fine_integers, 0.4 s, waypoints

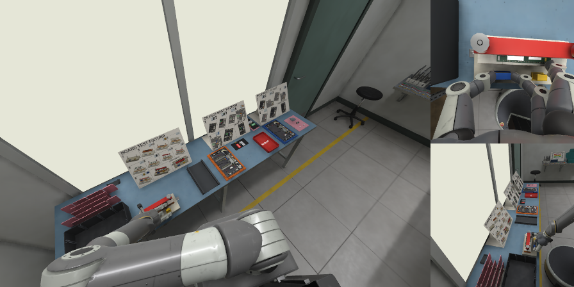R 380 407 65, 39 8 -92, 29 -96 4, 27, tips 0 -24 174, 30 95 176, 0 26 178, -30 94 176. Base. Camera 14 135 1062, 62 -19 -76, -29 -96 0
38018,40656,6479,-30252,-4618,-6370,2661,0,-2418,17411,3034,9504,17596,0,2573,17812,-3034,9402,17598,0,0,0

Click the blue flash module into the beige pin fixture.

37802,40562,6360,-30259,-4631,-6382,1169,0,328,16238,3034,9494,17598,0,-2105,15364,-3034,9407,17593,5,0,2
